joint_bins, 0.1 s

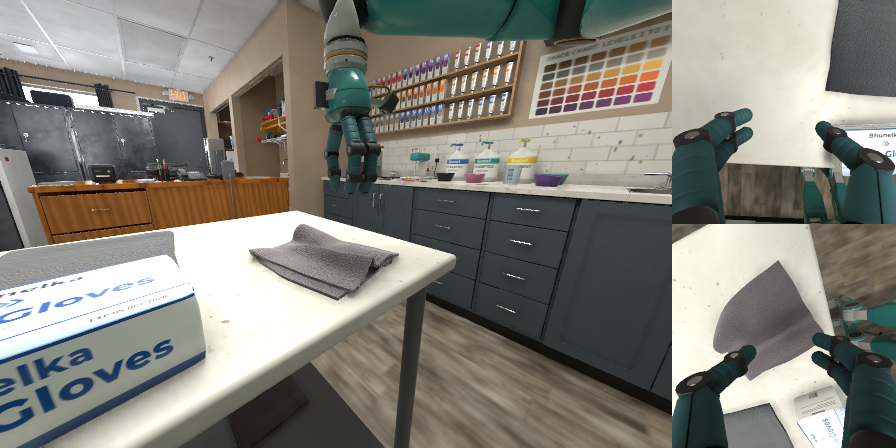R joints 103 90 -70 116 -75 91 69, 432 -297 990, -1 0 -100, -95 31 1, 62, tips 0 -40 145, 12 39 146, -12 39 147. L joints 85 78 -31 111 -92 106 -38, 499 290 1066, 30 1 -96, 1 -100 0, 70, tips 0 44 146, 12 -42 147, -12 -43 147. Torso joints 429. Head -40 14. Camera 174 -60 1013, 74 -63 -25, -65 -76 0

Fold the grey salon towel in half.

127 130 130 130 128 128 115 125 128 128 128 128 128 128 128 128 128 128 128 128 128 128 128 128 141 128 128 128 128 128 128 128 128 128 128 128 128
